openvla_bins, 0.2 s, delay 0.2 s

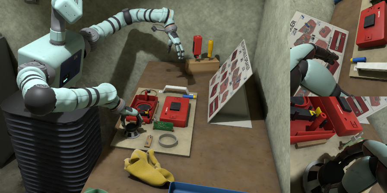R -57 126 1214, 2 86 51, 97 -14 21, 37, tips 13 13 104, 20 62 105, 6 62 105. L 151 -216 1490, 1 86 50, -54 -42 73, 81, tips 13 10 103, 18 -89 104, 3 -89 105. Base. Camera 769, -1 -86 -50

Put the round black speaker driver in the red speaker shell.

127 113 119 128 145 138 68 128 128 128 128 128 128 128 128 128 128 128 128 128 128 128 255 128 128 128 128 128 128 128 128 128 128 128 128
